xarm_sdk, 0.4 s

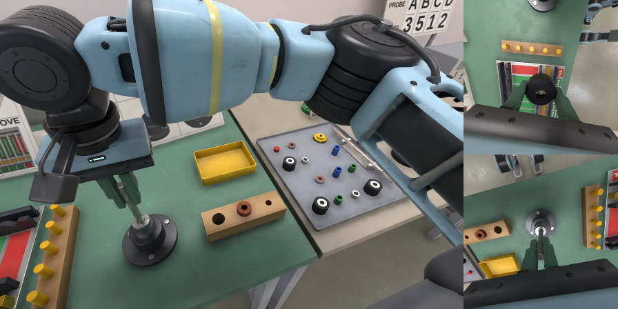R 455 56 948, 0 0 -100, 0 100 0, 11. L 444 281 983, 0 0 -100, -99 14 0, 52. Base. Camera 217 -28 1231, 67 -24 -70, -34 -94 0
right.set_servo_cartesian([455.5, 55.5, 947.5, 179.9, 0.1, 180.0])
right.set_gripper_position(86)
left.set_servo_cartesian([444.1, 280.5, 983.4, -180.0, 0.0, -98.2])
left.set_gripper_position(405)
base.move(0.0, 0.0, 0.0)

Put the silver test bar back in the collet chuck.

right.set_servo_cartesian([455.6, 55.7, 913.8, 179.9, 0.1, 179.9])
right.set_gripper_position(0)
left.set_servo_cartesian([444.0, 280.4, 984.2, -180.0, 0.0, -98.2])
left.set_gripper_position(330)
base.move(-0.2, 0.0, 0.0)
